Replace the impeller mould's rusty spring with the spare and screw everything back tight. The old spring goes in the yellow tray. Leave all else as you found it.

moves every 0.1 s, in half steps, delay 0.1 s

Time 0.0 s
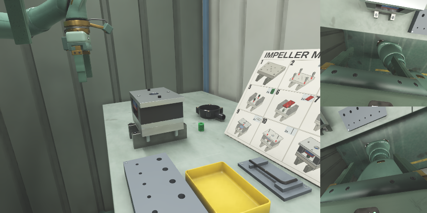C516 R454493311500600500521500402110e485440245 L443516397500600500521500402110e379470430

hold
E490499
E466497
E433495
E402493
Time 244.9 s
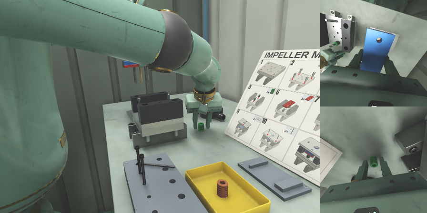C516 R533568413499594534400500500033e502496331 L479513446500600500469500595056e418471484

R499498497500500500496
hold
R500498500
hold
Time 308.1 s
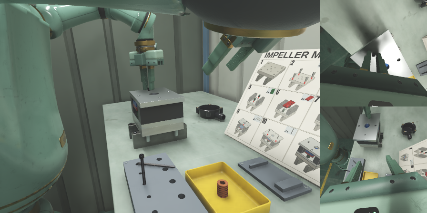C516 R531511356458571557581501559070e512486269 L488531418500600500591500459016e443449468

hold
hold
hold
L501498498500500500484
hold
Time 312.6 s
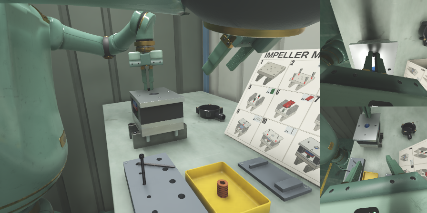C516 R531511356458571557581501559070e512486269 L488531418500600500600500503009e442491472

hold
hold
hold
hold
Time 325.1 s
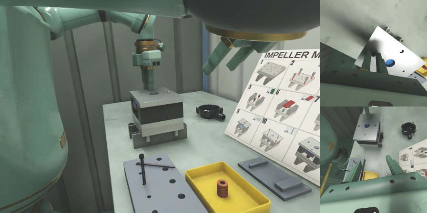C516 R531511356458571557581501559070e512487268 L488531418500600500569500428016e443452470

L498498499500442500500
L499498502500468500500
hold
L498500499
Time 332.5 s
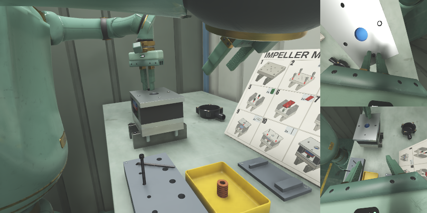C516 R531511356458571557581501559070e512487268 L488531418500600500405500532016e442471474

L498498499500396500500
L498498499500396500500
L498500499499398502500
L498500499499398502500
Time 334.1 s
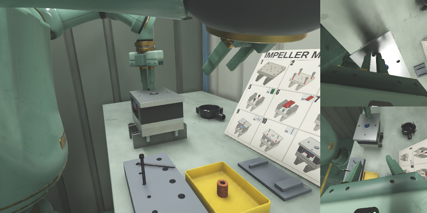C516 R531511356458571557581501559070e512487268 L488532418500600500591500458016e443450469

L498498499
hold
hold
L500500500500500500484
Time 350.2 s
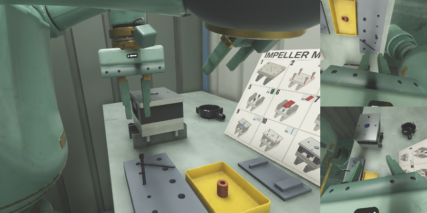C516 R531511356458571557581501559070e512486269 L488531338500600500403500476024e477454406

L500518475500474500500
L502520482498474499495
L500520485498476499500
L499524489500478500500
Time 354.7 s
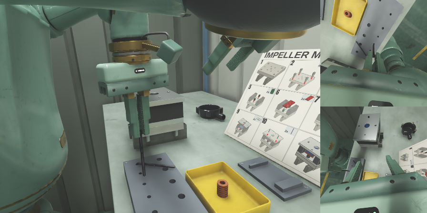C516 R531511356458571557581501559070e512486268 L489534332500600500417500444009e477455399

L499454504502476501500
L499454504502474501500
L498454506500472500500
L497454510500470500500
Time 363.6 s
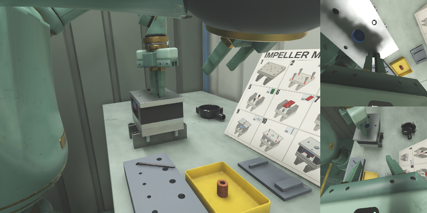C516 R531511356458571557581500559070e512487268 L498531389500600500583500444009e463439440

L498500499500572500500
L498500499498592499500
L498500499498600499500
L500500500500604500500
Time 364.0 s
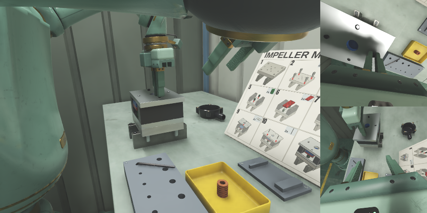C516 R531511356458571557581500559070e512487268 L498531389500600500539500408009e463445445

L500500500502604501500
L500500500500602500500
L498500499500604500500
L498500499500604500500
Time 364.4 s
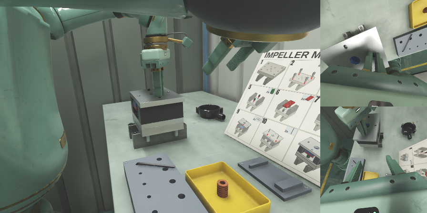C516 R531511356458571557581500559070e512487268 L498531388500600500452500412009e464456450

L500500500500604500500
L500500500500602500500
L499500502501602498500
L499500502501604498500
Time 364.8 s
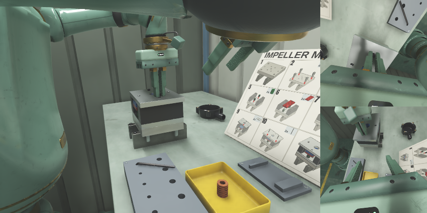C516 R531511356458571557581500559070e512487268 L498531388500600500407499463009e465462451

L500500500500604500500
L500500500500604500500
L500500500500602500500
L499500502501602498500
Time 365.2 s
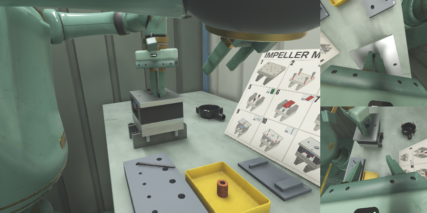C516 R531511356458571557581500559070e512487268 L498531388499600500408500540009e465470453

L499500502501604498500
L501500503500604500500
L502500501500604500500
L502498501499602497500
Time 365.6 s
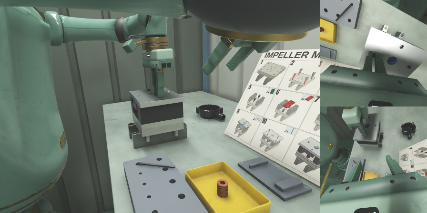C516 R531511356458571557581500559070e512487268 L497531388499600500464500593009e465477453

L502498501499604497500e497542497
L501500503500604500500
L502500501500604500500
L500500500501602498500
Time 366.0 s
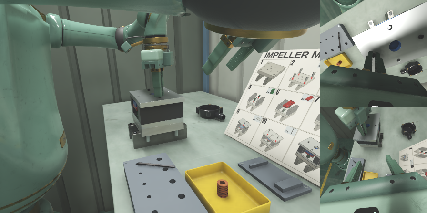C516 R531511356458571557581500559070e512486268 L497531388499600500541500591009e465485452

L500498500499602497500
L500498500498604499500e497540491
L500498500500604500500
L500498500500600500500
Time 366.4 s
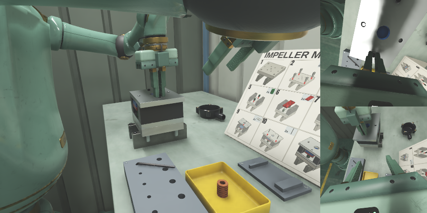C516 R531511356458571557581501559070e512486269 L498531389500600500594500535009e464493451

L501498498500582500500
L500498500500558500500
L500498500498532499500
hold
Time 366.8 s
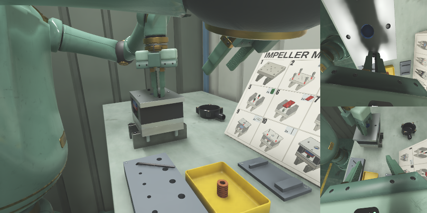C516 R531511356458571557581500559070e512486269 L498531389500600500598500480009e464499448

hold
L498498499501498498515
L498498499501498498507
hold
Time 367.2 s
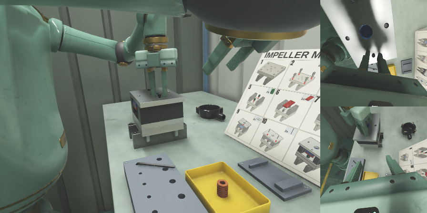C516 R531511356458571557581500559070e512486269 L498531389500600500598500479024e464499448

L499500497
hold
hold
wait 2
L500498500500496500500
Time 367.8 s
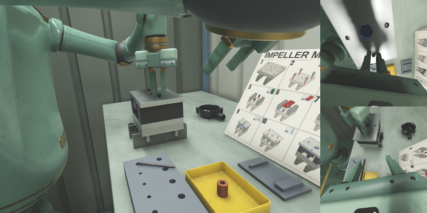C516 R531511356458571557581501559070e512486269 L498531389500600500598500480016e464499448

L500498500500478500500e500498500
L499500502500456500500
L498500499500428500500
L498498499500406500500
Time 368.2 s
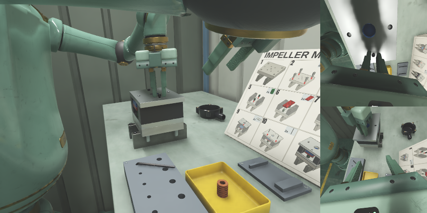C516 R531511356458571557581500559070e512486268 L498531389500600500600500504016e464496449

L498498499500398500500
L500498500500396500500e503468509
L500498500500396500500
L498500499500396500500
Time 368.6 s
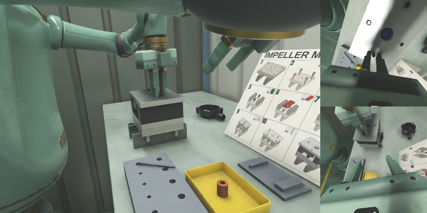C516 R531511356458571557581501559070e512487269 L498531388500600500568500573016e465488451

L498498499500396500500
L498498499500396500500
L499498502498398499500e498470506
L499498502498396499500
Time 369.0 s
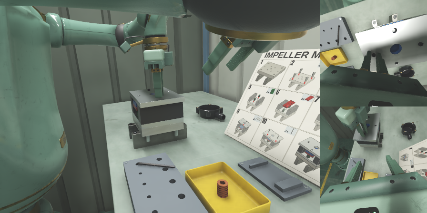C516 R531511356458571557581500559070e512487268 L498531388500600500506500600016e465481452

L498498499500396500500
L498498499500396500500
L500498500500396500500
L500498500500398500500
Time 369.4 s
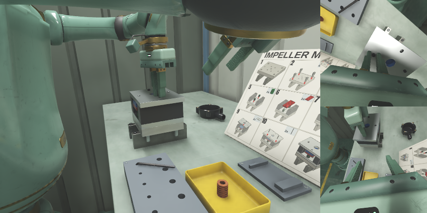C516 R531511356458571557581501559070e512486268 L498531388500600500426500567016e465472453

L498498499500398500500
L499498497500396500500
L498498499500396500500e499472496
L498498499500396500500
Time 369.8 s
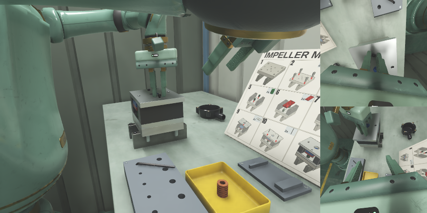C516 R531511356458571557581501559070e512486269 L498531388500600500400500504016e465466452

L498500499500396500500
L500500500500396500500
L500498500498396499500
L498498499498396499500
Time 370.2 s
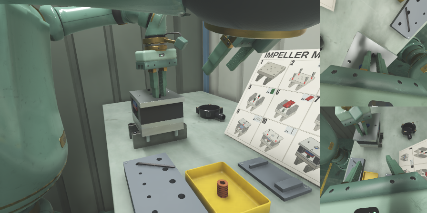C516 R531511356458571557581501559070e512486269 L498531388500600501427501432016e465459450

L497498501500398500500
L500498500500398500500
L498498499500396500500
L498498499500396500500
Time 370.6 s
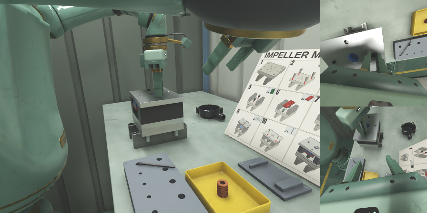C516 R531511356458571557581501559070e512486269 L498531388500600500497500400016e464451447

L500498500500396500500
L500498500498400499500
L500498500498420499500
L498498499500442500500
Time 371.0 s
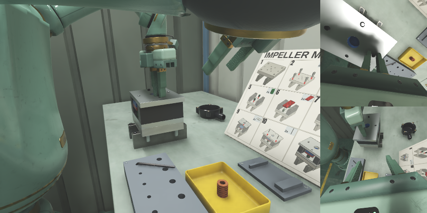C516 R531511356458571557581501559070e512486269 L498531389500600500574500433016e463441442

L498498499500468500500
hold
hold
L500498500500502500484
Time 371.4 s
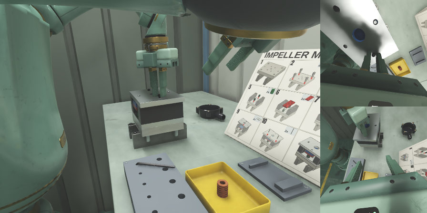C516 R531511356458571557581501559070e512486269 L498531388500600500586500449016e463439440

hold
L498500499
hold
L500500500500504500500
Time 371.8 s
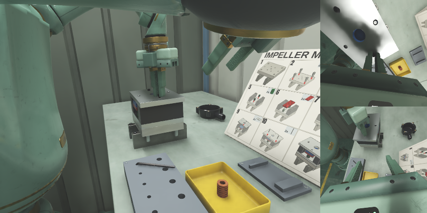C516 R531511356458571557581500559070e512486269 L498531389500600500586500449009e463439441

L500500500500522500500
L500500500500544500500
L500500500500572500500
L500500500500594500500
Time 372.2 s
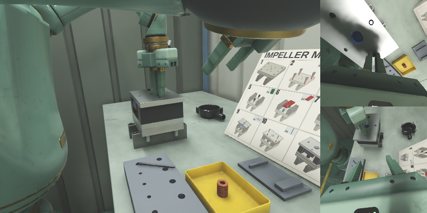C516 R531511356458571557581500559070e512486268 L498531389500600500576500435009e463441442

L500500500500602500500
L500500500498604499500
L500500500498604499500
L498500499500604500500
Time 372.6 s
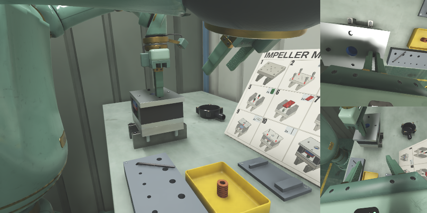C516 R531511356458571557581500559070e512486268 L498531388500600500511500401009e464449447

L498500499500604500500
L500500500500602500500
L500500500500602500500
L500500500500604500500
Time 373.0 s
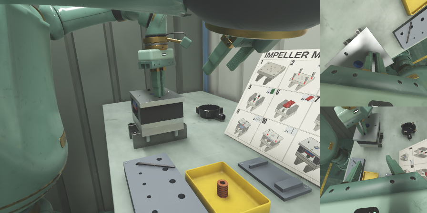C516 R531511356458571557581500559070e512486268 L498531388500600500437500422009e465458450

L500500500500604500500
L500500500498604499500
L500500500498604499500
L500500500501604498500
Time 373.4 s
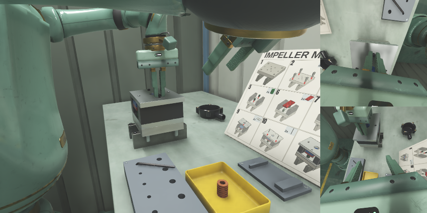C516 R531511356458571557581500559070e512486268 L498531388499600500400499491009e465466452

L500500500501604498500
L500500500500604500500
L500500500498604499500
L500502500498604499500
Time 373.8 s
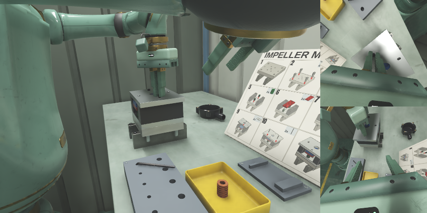C516 R531511356458571557581500559070e512486268 L498531388500600500424499565009e465473453

L500502500500602500500
L500502500501602498500
L498502499500604500500e499542497
L498502499500604500500
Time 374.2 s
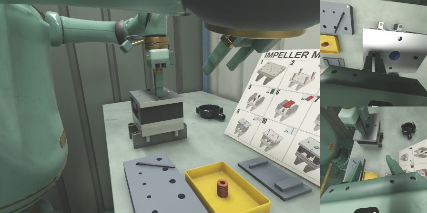C516 R531511356458571557581500559070e512486268 L498531388500600500492500600009e465480453

L498502499500604500500
L498502499498604499500
L498502499498604499500
L498500499500604500500e497540489
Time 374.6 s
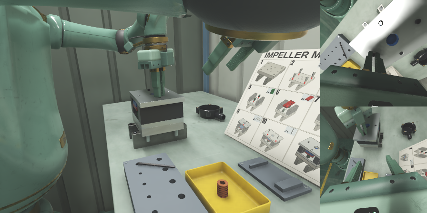C516 R531511356458571557581500559070e512486268 L498531388500600500565500576009e465488451

L498500499500604500500
L500500500500600500500
L500500500500582500500
L500502500500558500500
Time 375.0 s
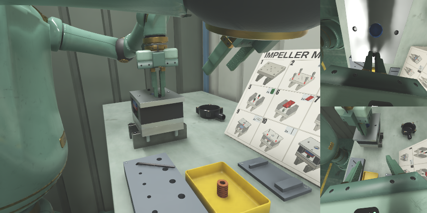C516 R531511356458571557581500559070e512486268 L498531388500600500600500507009e464496449

L500502500500530500500
L500502500500510500500
hold
hold
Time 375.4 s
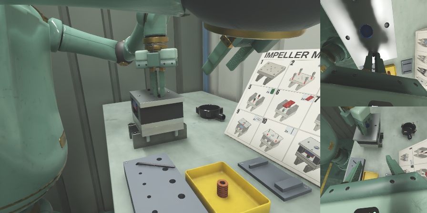C516 R531511356458571557581500559070e512486269 L498531389500600500598500479009e464499448

L500502500500498500514
L500502500500498500507
hold
hold
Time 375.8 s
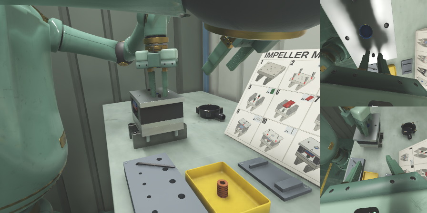C516 R531511356458571557581501559070e512486269 L498531389500600500598500479023e464499448

hold
L498498499
hold
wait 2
L498498499500496500500
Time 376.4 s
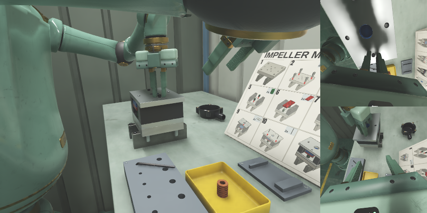C516 R531511356458571557581501559070e512486269 L498531389500600500598500480016e464499448

L498498499500478500500
L500500500500456500500e501492504
L500500500500428500500
L499498502501406498500
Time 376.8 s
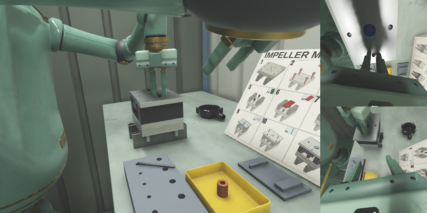C516 R531511356458571557581501559070e512486269 L498531388500600500600500497016e464497449

L497498501501398498500
L498498499500396500500e501468509
L500498500500396500500
L500498500500398500500
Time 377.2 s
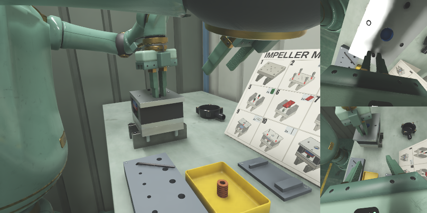C516 R531511356458571557581500559070e512486268 L498531389500600500575500566016e464490451

L498498499498396499500
L498500499500396500500
L500500500500396500500
L500498500500396500500
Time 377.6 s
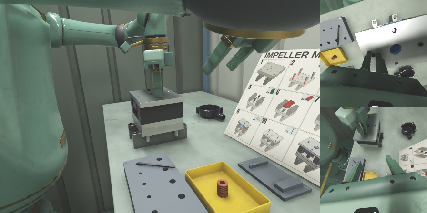C516 R531511356458571557581501559070e512486269 L498531388500600500506500600016e465482452

L498498499500398500500e499472502
L498498499500398500500
L498498499500396500500
L498498499500396500500
